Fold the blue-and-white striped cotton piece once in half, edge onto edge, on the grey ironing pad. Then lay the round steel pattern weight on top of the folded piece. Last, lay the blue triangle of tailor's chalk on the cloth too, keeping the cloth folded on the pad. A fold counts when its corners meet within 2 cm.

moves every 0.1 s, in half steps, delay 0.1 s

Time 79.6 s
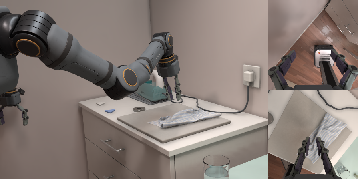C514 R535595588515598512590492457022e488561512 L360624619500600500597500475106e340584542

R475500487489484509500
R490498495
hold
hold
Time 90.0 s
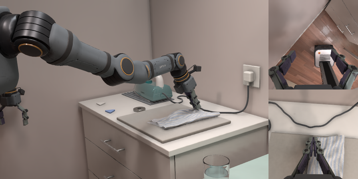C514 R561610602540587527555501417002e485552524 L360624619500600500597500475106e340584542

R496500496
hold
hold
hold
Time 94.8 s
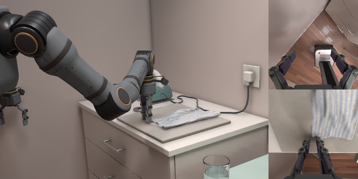C514 R508612578498600504544505410020e481574501 L360624619500600500597500475106e340584542

R498500498
hold
hold
R494500495
R489500493
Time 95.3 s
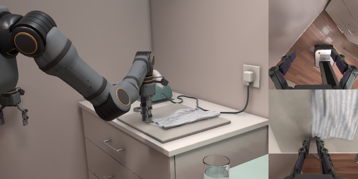C514 R508612578498600505544505410020e481574501 L360624619500600500597500475106e340584542

R483500490
R477500488
R475500487
R477500488
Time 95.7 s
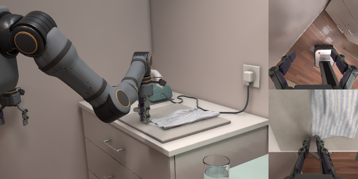C514 R505612576499600505544505410020e481575499 L360624619500600500597500475106e340584542

R481500490
R487498493
R490492495
R496484498
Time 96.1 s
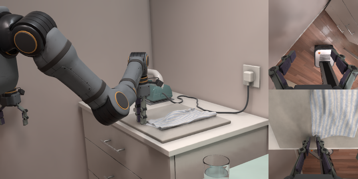C514 R502612575498600505544505410020e480576497 L360624619500600500597500475106e340584542

R504472500
R508464503
R508472503
hold
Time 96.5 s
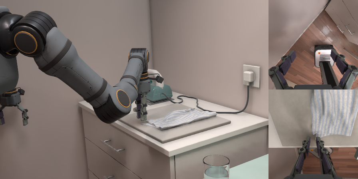C514 R503607576498600505544505410020e482574498 L360624619500600500597500475106e340584542

hold
hold
R490510495
R483520492
R485526492
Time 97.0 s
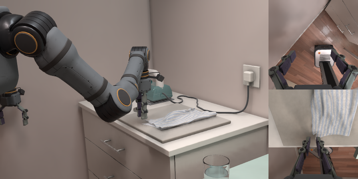C514 R503608576498600505544505410020e481575498 L360624619500600500597500475106e340584542

R490520495
R496512498
R498508500
R502504500
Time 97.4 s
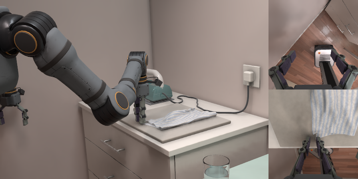C514 R501611575498600505544505410020e480576497 L360624619500600500597500475106e340584542

R504500502
R508500505
R511500509
R511498509
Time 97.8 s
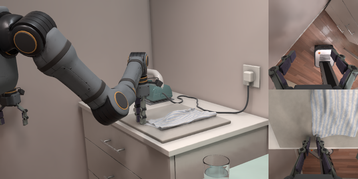C514 R502612576498600505544505410020e480576498 L360624619500600500597500475106e340584542

R509498507
hold
R500496500
R498490498
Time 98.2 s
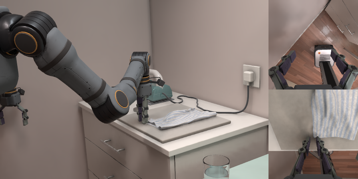C514 R504612577498600504544505410020e480575500 L360624619500600500597500475106e340584542

R494482497
R492470501
R489462507
R491470507
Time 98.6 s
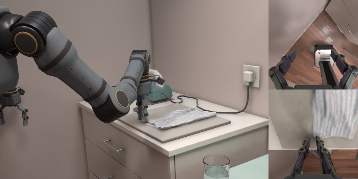C514 R503608577498600505544505410020e481574501 L360624619500600500597500475106e340584542

hold
hold
hold
R513502495496494496500
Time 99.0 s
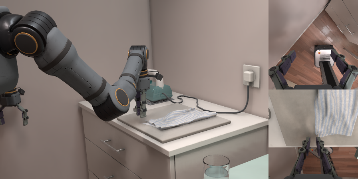C514 R503606578498600505544505410020e480574502 L360624619500600500597500475106e340584542

R527506495495492489500
R531512495495492489500
R522520496
R512520497
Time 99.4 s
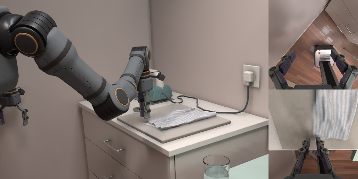C514 R507608578503600502548501412020e480574503 L360624619500600500597500475106e340584542

R504520498
R500514498
R498510498
hold
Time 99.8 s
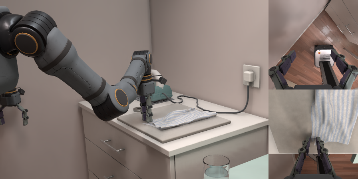C514 R508611578503600502548500412020e480574503 L360624619500600500597500475106e340584542

hold
hold
R498496498500500500480
hold
hold
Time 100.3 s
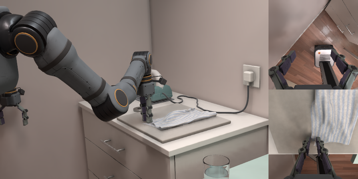C514 R508612578503600502548500412013e480574502 L360624619500600500597500475106e340584542

hold
hold
hold
hold
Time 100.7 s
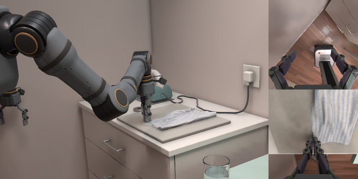C514 R508612578503600502548500412001e480574502 L360624619500600500597500475106e340584542

R494496497
R493494493
R487494489
R485496486
R485498488
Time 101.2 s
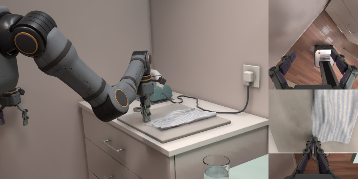C514 R507611577503600502548500412001e480575501 L360624619500600500597500475106e340584542

R489500491
R492500495
hold
hold
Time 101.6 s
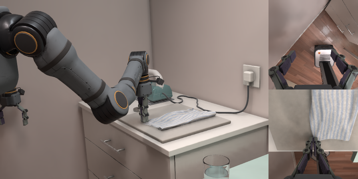C514 R505611576503600502548500412001e479576500 L360624619500600500597500475106e340584542

R498498498
hold
R498498498500500500521
R498498500
R496498502
R496496504
R495494506
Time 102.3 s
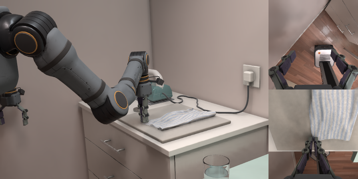C514 R505611576503600502548500412015e479576500 L360624619500600500597500475106e340584542

R496484504
R498472502
R509458507
R521450514
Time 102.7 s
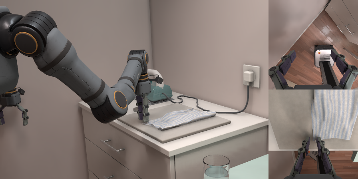C514 R505609577503600502548500412023e479575501 L360624619500600500597500475106e340584542

R526454521
R524466519
R515480512
hold
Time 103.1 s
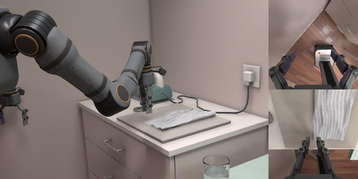C514 R509602580503600502548500412023e481571507 L360624619500600500597500475106e340584542

hold
hold
hold
R487510489
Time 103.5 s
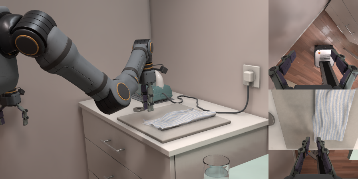C514 R510601581503600502548500412023e481571508 L360624619500600500597500475106e340584542

R476524477
R473536473500502500500
R478542476
R485540486
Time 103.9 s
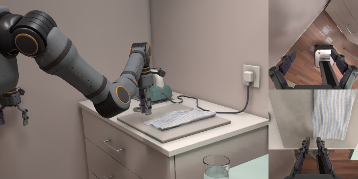C514 R507606578503600502548500412023e480574502 L360624619500600500597500475106e340584542

R493534493
hold
R498506498
hold
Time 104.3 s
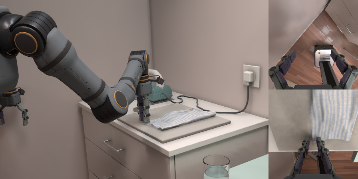C514 R505611577503600502547500412023e479575501 L360624619500600500597500475106e340584542

hold
R498498498500500500478
hold
hold
hold
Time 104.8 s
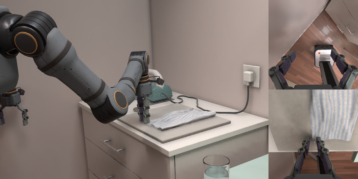C514 R505611577503600502547500412013e479576501 L360624619500600500597500475106e340584542

hold
hold
hold
hold
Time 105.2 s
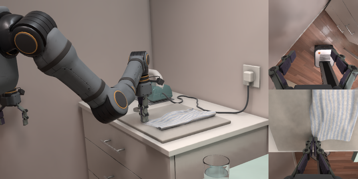C514 R505611577503600502547500412002e479575501 L360624619500600500597500475106e340584542

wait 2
R499496494
R499496488
R502496482
R502498480
R502500482
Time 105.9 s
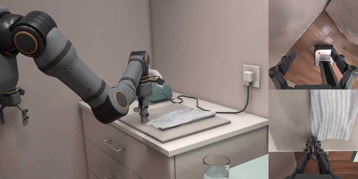C514 R506611575503600502547500412002e481575498 L360624619500600500597500475106e340584542

R499500486
hold
hold
hold
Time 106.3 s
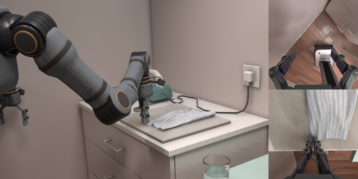C514 R506611573503600502547500412002e481575496 L360624619500600500597500475106e340584542

R498498498500500500515
hold
hold
hold
hold
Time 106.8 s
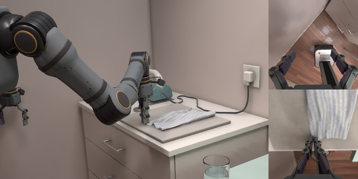C514 R506611573503600502547500412008e481575496 L360624619500600500597500475106e340584542

hold
hold
R498498502
R495500506
R491500511
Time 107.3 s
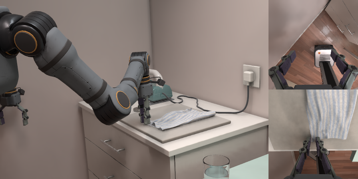C514 R506612573503600502547500412017e481575497 L360624619500600500597500475106e340584542

R488500515
R486498519
R488496519
R488488515
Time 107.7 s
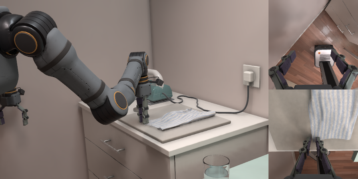C514 R504612576503600502547500412017e478576501 L360624619500600500597500475106e340584542

R495476510500500498500
R507460511
R523446514
R530448517
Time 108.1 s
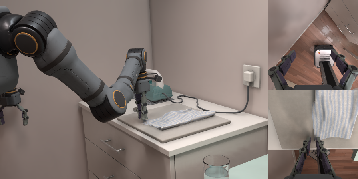C514 R504607579503600502547500412017e478575503 L360624619500600500597500475106e340584542

R528460517
R519478512
hold
hold
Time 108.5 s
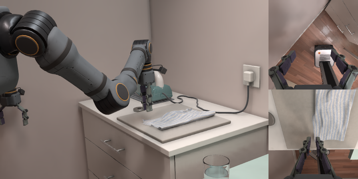C514 R509601582503600501547500412017e481571509 L360624619500600500597500475106e340584542

hold
R487508485500500500504
R479522474
R475536469
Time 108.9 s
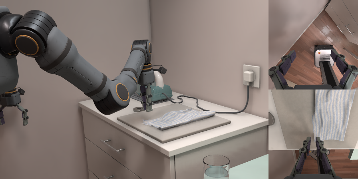C514 R508603580503600501547500412021e480572506 L360624619500600500597500475106e340584542

R479540474
R486538482
R493532491
R496520498
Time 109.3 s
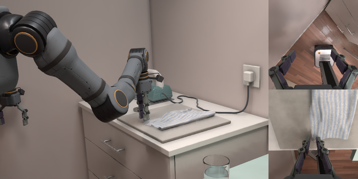C514 R505610576503600501547500412021e479575501 L360624619500600500597500475106e340584542

hold
hold
hold
R498496498502500500480
hold
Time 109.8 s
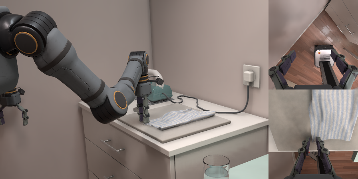C514 R505611577503600501547500412021e479576501 L360624619500600500597500475106e340584542

hold
hold
hold
hold
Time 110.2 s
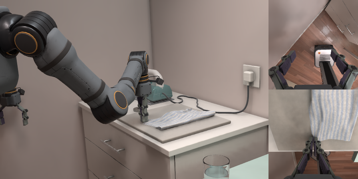C514 R505611577503600502547500412002e479576500 L360624619500600500597500475106e340584542

hold
hold
R501498494
R501496488
R504496482
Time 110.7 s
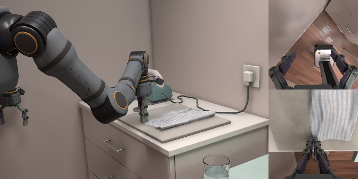C514 R505611576503600502547500412002e480576500 L360624619500600500597500475106e340584542

R504498480
R504500482
R503502486
R501500492
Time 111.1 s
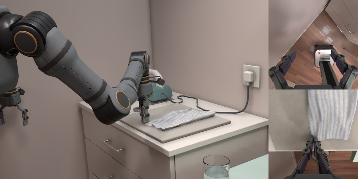C514 R506611573503600502547500412002e481575497 L360624619500600500597500475106e340584542

hold
hold
hold
R498498496500500500515
hold
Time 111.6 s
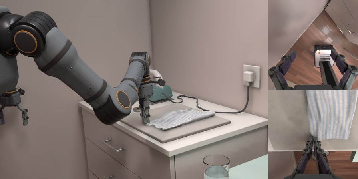C514 R507612573503600502547501412002e482575496 L360624619500600500597500475106e340584542

R498498498
hold
hold
hold
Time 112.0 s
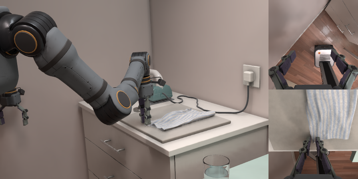C514 R507612573503600502547501412017e482575496 L360624619500600500597500475106e340584542

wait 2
R498492498
R498480498
R501464506
R506450523
R511448535
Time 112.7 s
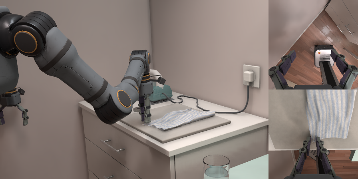C514 R507609573503600502547501412017e482574496 L360624619500600500597500475106e340584542

R514456544
R513470535
R506484521
R500492504500500498500
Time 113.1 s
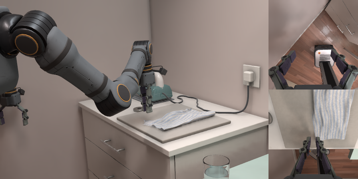C514 R509601580502600502547501412017e481571507 L360624619500600500597500475106e340584542

R498496498
hold
hold
hold
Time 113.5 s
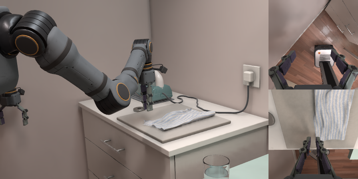C514 R509601581503600502547500412017e481571507 L360624619500600500597500475106e340584542

hold
R498498498
R500498498
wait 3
R491500525504486496540
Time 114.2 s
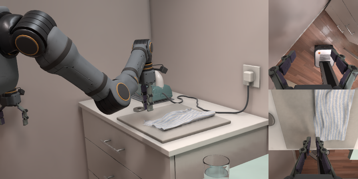C514 R510601581503600502547500412017e481571508 L360624619500600500597500475106e340584542

R486502555507472493540
R481504591511454489540
R477506612515444487540
R473506624518438486540
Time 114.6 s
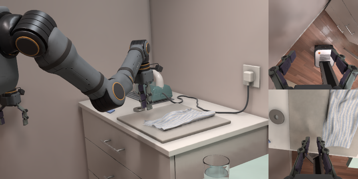C514 R508602592506600507563502422030e477571514 L360624619500600500597500475106e340584542

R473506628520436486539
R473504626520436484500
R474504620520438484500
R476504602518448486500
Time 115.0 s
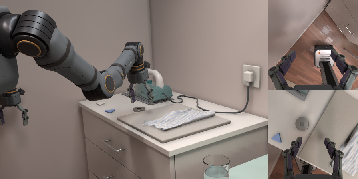C514 R503604614508598520588502453075e469566527 L360624619500600500597500475106e340584542

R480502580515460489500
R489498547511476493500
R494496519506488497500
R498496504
